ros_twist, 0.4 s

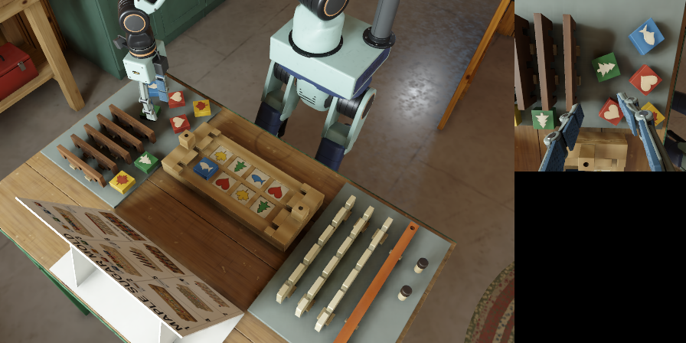R 425 -233 99, 0 1 -100, -95 -30 0, 60. Base. Camera 935 483 999, -46 -34 -82, -61 79 1

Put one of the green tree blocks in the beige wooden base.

twist: {linear: {x: -0.030, y: -0.122, z: -0.061}, angular: {x: -0.02, y: 0.00, z: 0.17}}
gripper: {position: 0.060}
cmd_vel: {linear: {x: 0.000, y: 0.000}, angular: {z: 0.000}}
